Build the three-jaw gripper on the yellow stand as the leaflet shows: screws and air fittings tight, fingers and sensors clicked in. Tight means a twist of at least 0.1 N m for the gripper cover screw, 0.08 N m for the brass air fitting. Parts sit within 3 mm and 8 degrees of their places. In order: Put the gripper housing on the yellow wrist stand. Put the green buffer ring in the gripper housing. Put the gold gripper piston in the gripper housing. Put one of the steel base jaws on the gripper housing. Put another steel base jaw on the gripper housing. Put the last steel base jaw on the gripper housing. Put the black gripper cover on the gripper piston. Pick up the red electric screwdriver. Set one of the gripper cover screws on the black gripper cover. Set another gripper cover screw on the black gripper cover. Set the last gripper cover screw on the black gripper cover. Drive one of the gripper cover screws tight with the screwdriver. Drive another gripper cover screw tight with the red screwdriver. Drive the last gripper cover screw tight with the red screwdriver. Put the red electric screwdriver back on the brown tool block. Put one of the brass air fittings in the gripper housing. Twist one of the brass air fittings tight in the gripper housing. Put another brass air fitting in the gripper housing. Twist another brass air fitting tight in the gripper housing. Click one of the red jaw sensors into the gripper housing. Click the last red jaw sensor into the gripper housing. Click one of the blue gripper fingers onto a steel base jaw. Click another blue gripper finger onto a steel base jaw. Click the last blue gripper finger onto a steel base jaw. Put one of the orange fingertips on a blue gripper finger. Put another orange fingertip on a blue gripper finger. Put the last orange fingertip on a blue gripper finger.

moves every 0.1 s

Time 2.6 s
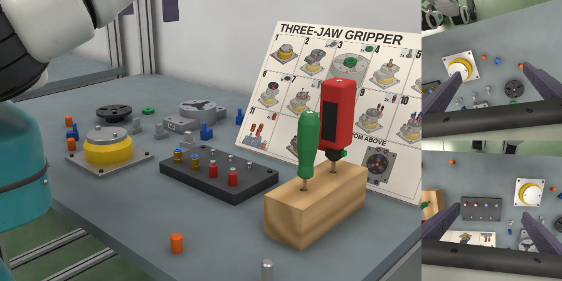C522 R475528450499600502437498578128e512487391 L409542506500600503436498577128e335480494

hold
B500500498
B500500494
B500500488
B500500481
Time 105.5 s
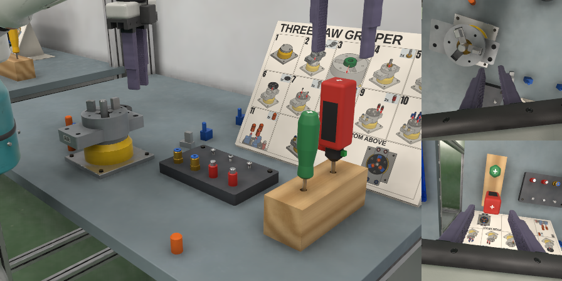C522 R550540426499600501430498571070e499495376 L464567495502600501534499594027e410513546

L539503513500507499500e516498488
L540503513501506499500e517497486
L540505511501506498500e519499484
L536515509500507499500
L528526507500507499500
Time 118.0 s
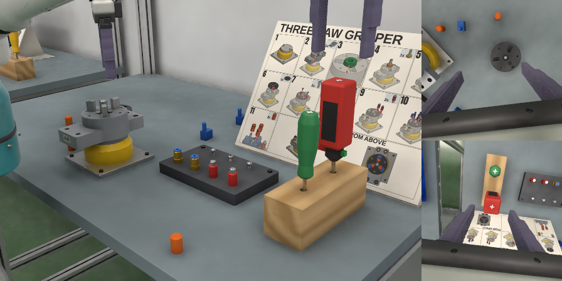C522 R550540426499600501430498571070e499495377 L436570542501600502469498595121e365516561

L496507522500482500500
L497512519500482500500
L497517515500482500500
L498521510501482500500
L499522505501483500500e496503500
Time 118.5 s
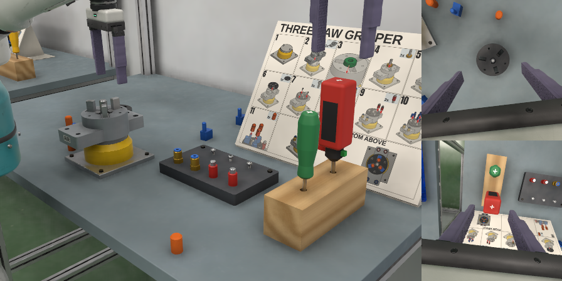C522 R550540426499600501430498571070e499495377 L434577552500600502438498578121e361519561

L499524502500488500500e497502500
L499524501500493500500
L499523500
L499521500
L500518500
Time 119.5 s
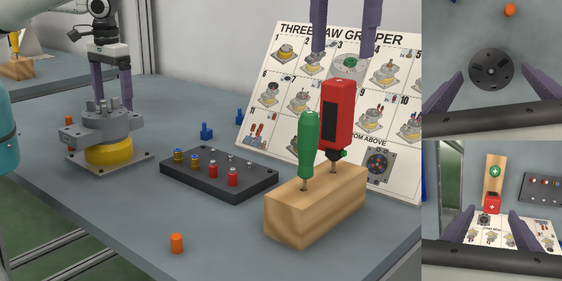C522 R550540426499600501430498571070e499495377 L434598552500600503429498570121e360523561

L500505499
L500503500
hold
hold
hold
L500501500
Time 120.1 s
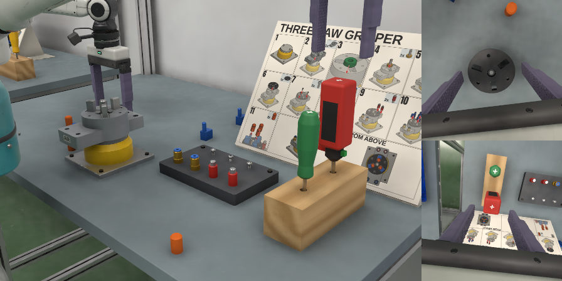C522 R550540426499600501430498571070e499495377 L434599552500600503429498570121e360524561

L500501499500500500460
L500501499500500500460
L500500500500500500460
hold
L500500500500500500460
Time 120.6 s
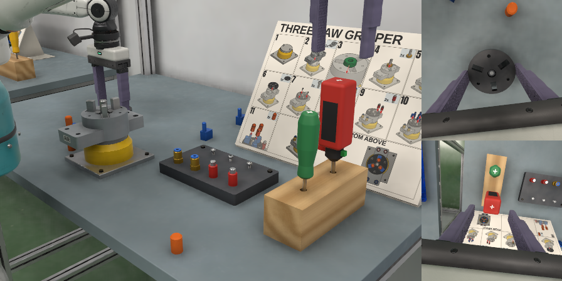C522 R550540426499600501430498571070e499495377 L434600552500600503429498570095e360524561

L500500500500500500490
L500500500500500500490
L500500500500500500490
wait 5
L500497500
L500494500
L500488501
L499482501
L499475501
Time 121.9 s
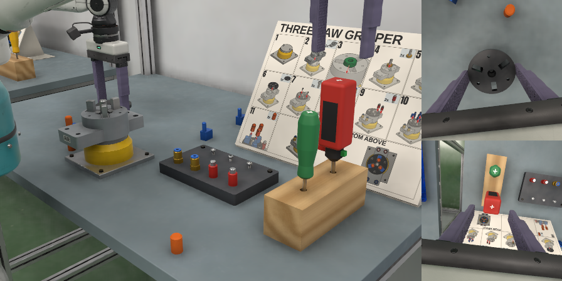C522 R550540426499600501430498571070e499495377 L433595552500600503429498570095e360523561

L499469501
L501465501
L502464500
L502463498
L501465495e504487500
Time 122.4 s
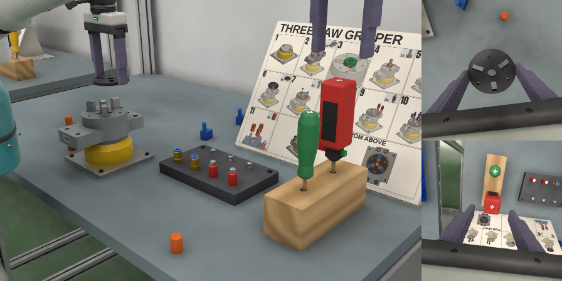C522 R550540426499600501430498571070e499495377 L434576552500600503429498570095e360518561

L503471485
L506478474
L507487466500500500500
L506495463
L505498461
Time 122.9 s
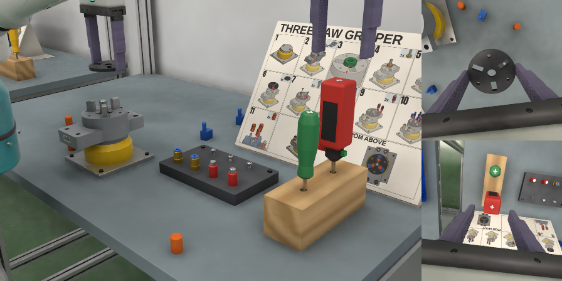C522 R550540426499600501430498571070e499495376 L436566538500600503429498570095e367514561

L505498461
L505498462
L506499463e523495497
L507498463e525493496
L507496463
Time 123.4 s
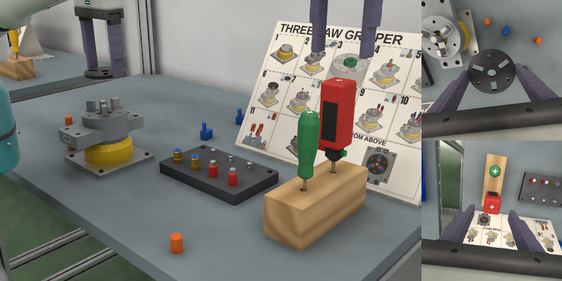C522 R550540426499600501430498571070e499495376 L439565517500600503429498570095e380512560

L507498462
L506500462
L507499462
L507499462
L507500465
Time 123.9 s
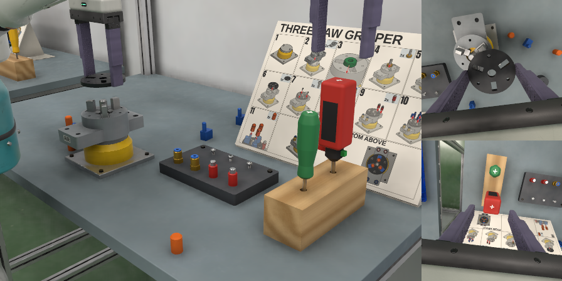C522 R550540426499600501430498571070e499495376 L442565496500600503429498570095e397510554

L505503469
L503507477
L501511486
L501510494
L500507498
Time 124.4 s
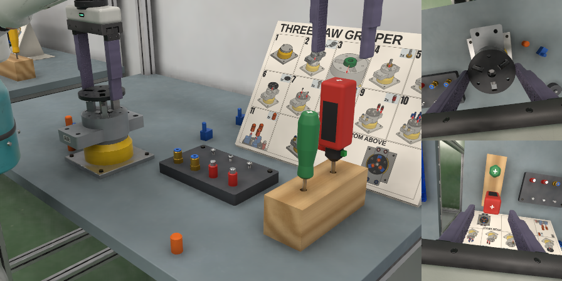C522 R550540426499600501430498571070e499495376 L443569485500600503429498570095e406511549

L500503500
hold
hold
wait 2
L501500500
hold
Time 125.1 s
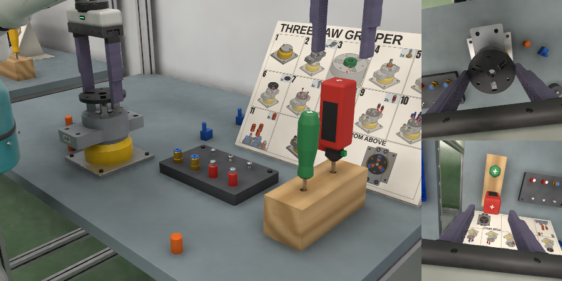C522 R550540426499600501430498571070e499495376 L444570485500600503429498570095e406512549

L500501500
L500501500
L500501500
L500501500
L499502500
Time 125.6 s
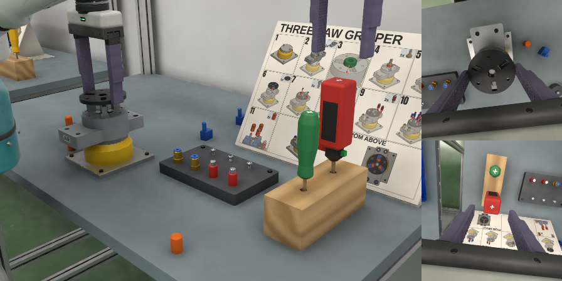C522 R550540426499600501430498571070e499495376 L444570485500600503429498570095e406512549

L499502500
L500501500
L501501500
L501502500
L501502500
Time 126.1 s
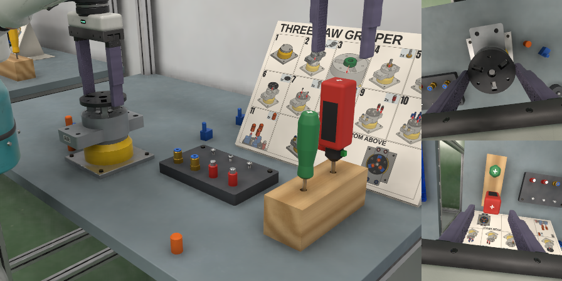C522 R550540426499600501430498571070e499495376 L444572486500600503429498570095e406513549

L500502500
L500502500
L501502501
L501502501
L500502500
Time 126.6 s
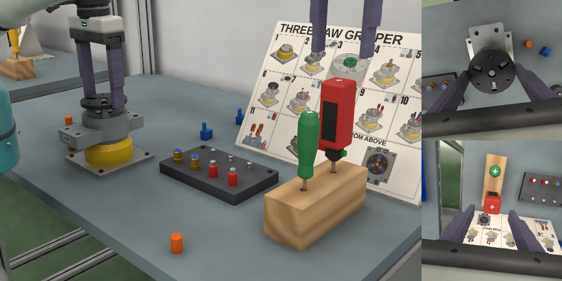C522 R550540426499600501430498571070e499495376 L444573486500600503429498570095e406514549

hold
hold
hold
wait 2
L499500500
L499501500
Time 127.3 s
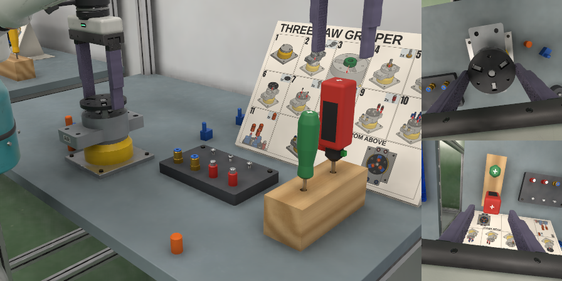C522 R550540426499600501430498571070e499495376 L444573486500600503429498570095e406514549

L499502500e499496500
L500503499e500498500
L500502499
L500502500
L500503500
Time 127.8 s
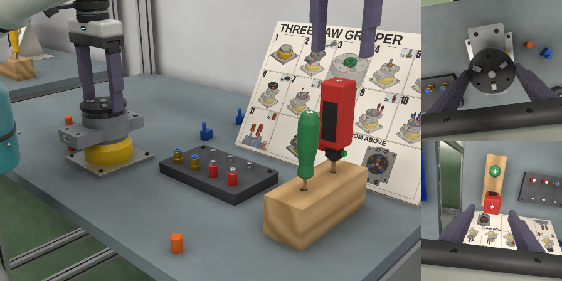C522 R550540426499600501430498571070e499495376 L443575486500600503429498570095e406514549

L500503500
L500502500
L500503500
L500503499
L500503499
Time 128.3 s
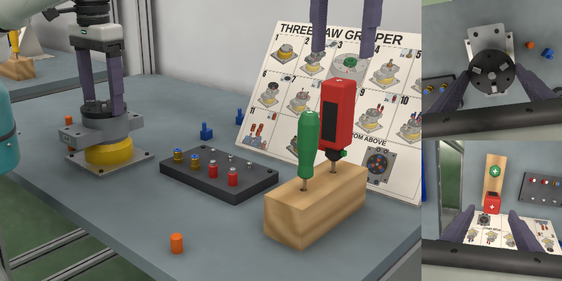C522 R550540426499600501430498571070e499495376 L443577485500600503429498570095e406515549

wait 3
L499500500
hold
L500501500
hold
hold
L500500501
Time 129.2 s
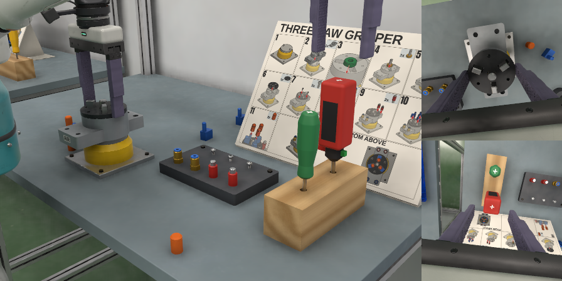C522 R550540426499600501430498571070e499495376 L443577485500600503429498570095e406515549

hold
hold
L500500500
hold
hold
L500500500
hold
L500501500
hold
hold
L500500500
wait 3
L500500500500500500517
hold
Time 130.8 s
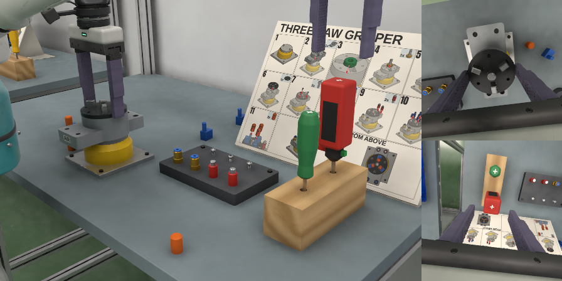C522 R550540426499600501430498571070e499495376 L443578486500600503429498570095e406515549

hold
hold
hold
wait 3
L500496500
L500490499
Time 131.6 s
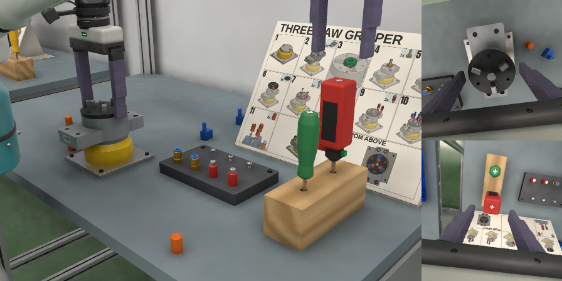C522 R550540426499600501430498571070e499495376 L443577486500600503429498570112e406515549

L499480499
L497472502
L491473514
L485480527
L481490534499501499500
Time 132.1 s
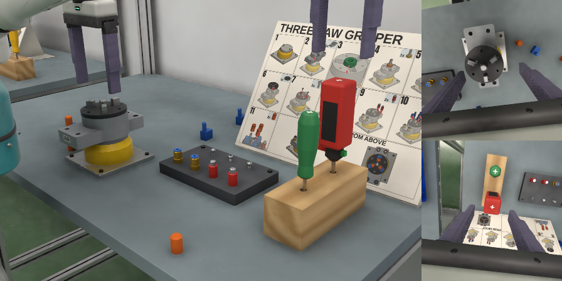C522 R551540426499600502430498571070e499495376 L440565491500600503429498570112e399510552

L480498535498501498460
L480502534496500496460
L481503533494499494460
L482506532493499493460
L482509531493500493460
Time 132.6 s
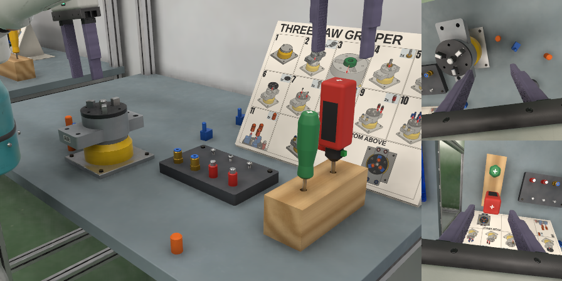C522 R550540426499600501430498571070e499495376 L429566510510599493429512570069e366515561

L484513530494500493467
L486516528494500493500
L487518526493500494500
L488517524494500494500
L492512518496499495500
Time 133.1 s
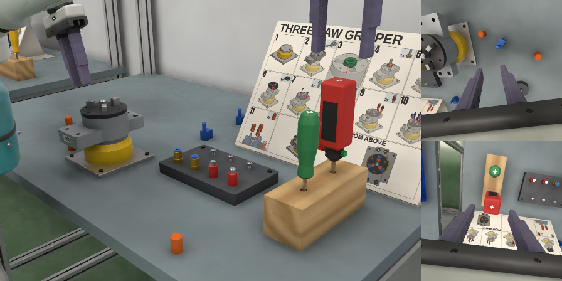C522 R550540426499600501430498571070e499495376 L422574525522596480432529567036e335518556

L495507510
L498503504499500499500
hold
hold
hold
hold
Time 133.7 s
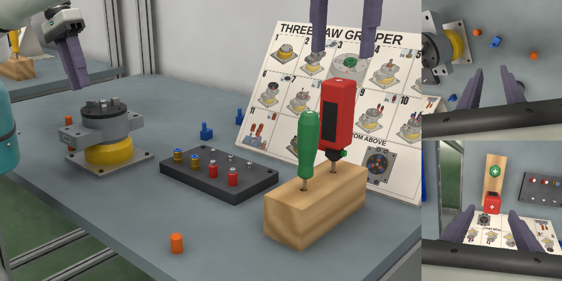C522 R550540426499600501430498571070e499495376 L421576528524594478432533566036e331518554

hold
L501500499
hold
hold
hold
R500506500
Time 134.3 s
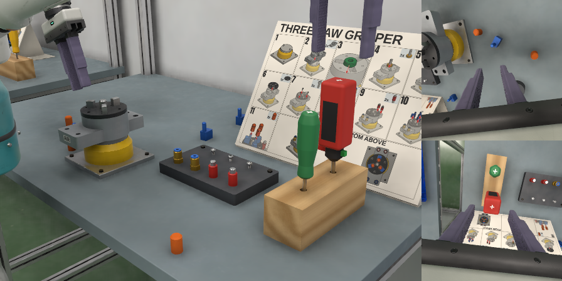C522 R550540426499600501430498571070e499495376 L421576528524594478432533566036e331518554

R501513499
R502523500
R501529501
R500532501
R500532500
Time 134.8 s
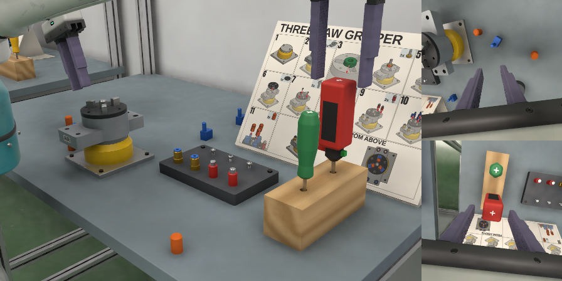C522 R551553426498600501430498571070e501501373 L421576528524594478432533566036e331518554

R501532500
R501531500e501511493
R500530500
R499529499
R498523499
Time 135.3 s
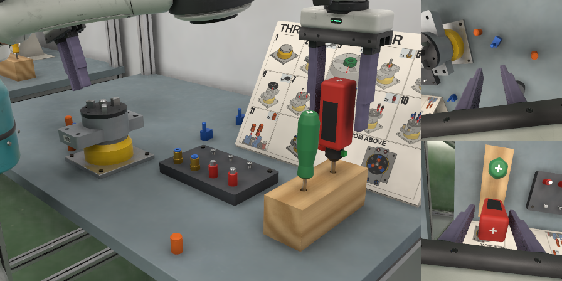C522 R551570426498600501430498571070e502508370 L421576528524594478432533566036e331517554

R499514499
R499506500
hold
R500500500
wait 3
R501500501500500500460
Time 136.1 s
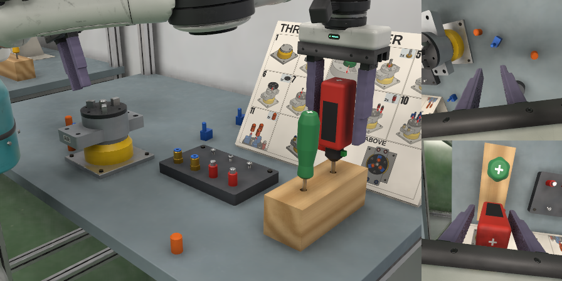C522 R550574426499600501430498571070e502510369 L421576528524594478432533566036e331517554

R501500501500500500460
R500500500500500500460
hold
R500500500500500500460
R500500500500500500460
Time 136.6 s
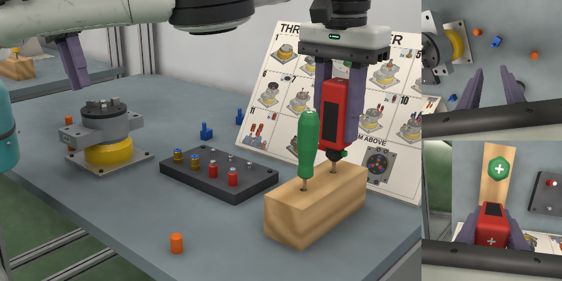C522 R551574426499600501430498571042e502510369 L421576528524594478432533566036e331517554

R500500500500500500490
R500500500500500500490
R500500500500500500490
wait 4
R500496500
R500490500
R500482500
R500478500
